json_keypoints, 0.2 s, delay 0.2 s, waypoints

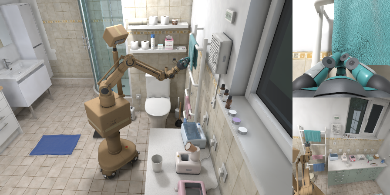R 476 671 503, 41 62 67, 91 -20 -36, 1, tips 0 -9 119, 8 4 119, -12 7 121. Camera 1516 -714 1164, -65 54 -54, 65 76 -4
{"arm": {"points": [427.7, 596.8, 422.5, 467.0, 673.4, 506.7, 485.8, 669.2, 499.2], "thumb": [0.0, -9.1, 118.8], "index": [7.8, 4.5, 118.7], "middle": [-12.2, 7.0, 121.3]}}

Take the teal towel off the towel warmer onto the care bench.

{"arm": {"points": [388.9, 539.9, 481.2, 432.0, 628.3, 551.5, 458.0, 620.7, 538.8], "thumb": [0.0, 10.8, 101.5], "index": [-14.0, -8.4, 95.9], "middle": [14.3, -8.7, 94.6]}}
